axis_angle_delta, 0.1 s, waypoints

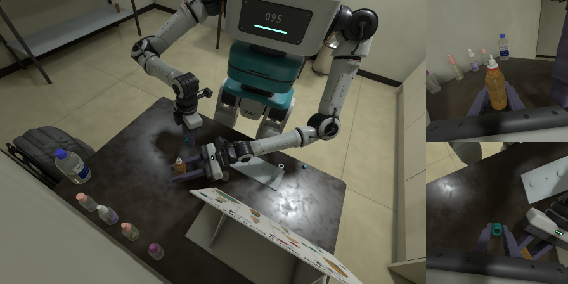R 402 -165 68, 0 0 -100, 61 79 0, 29. L 537 -156 36, 54 -79 -31, -82 -57 0, 41. Base. Camera 828 73 695, -58 -19 -79, -38 92 6

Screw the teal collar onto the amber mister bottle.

right position: 6.4 1.7 7.2; rotation: -0.01 0.00 1.00 32.7; gripper: 2.6
left position: 0.0 0.0 -0.1; rotation: 0.84 0.55 0.00 1.0; gripper: 3.5
base: 0.0 0.0 0.0
